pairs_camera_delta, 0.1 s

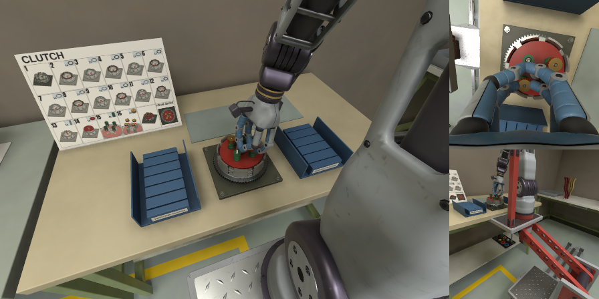R 65 -9 534, -20 72 66, -47 -67 58, 0, tips 18 -2 145, 18 7 146, -18 17 146, -18 -16 145. Base. Head -19 49. Camera 1374, 0 -65 -76

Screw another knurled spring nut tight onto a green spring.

position x=+0 y=-1 z=+0 rotation rx=+0.0 ry=+0.0 rz=+0.0 thumb thumb_x=+0 thumb_y=+13 thumb_z=-10 index index_x=+0 index_y=-25 index_z=-17 middle middle_x=+0 middle_y=-29 middle_z=-16 ring ring_x=+0 ring_y=+28 ring_z=-15 | base forward=+0 left=+0 turn_left=+0.0
